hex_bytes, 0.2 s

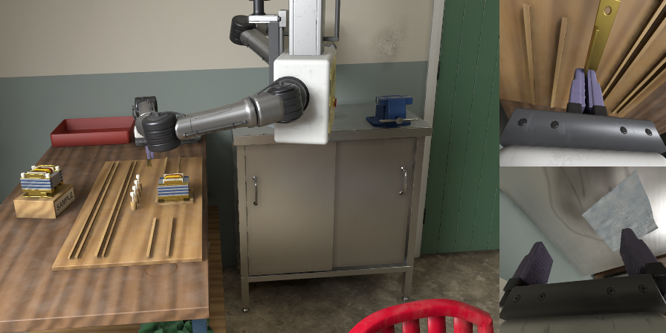R 266 420 2415, 0 100 0, -21 0 -98, 94. L -368 607 1797, 0 100 0, -98 0 -18, 2. Base. Camera 703, -1 35 94, 100 2 0

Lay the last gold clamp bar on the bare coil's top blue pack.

8008008008008008000009C47C67C47EC7FD3F2FFF800800800
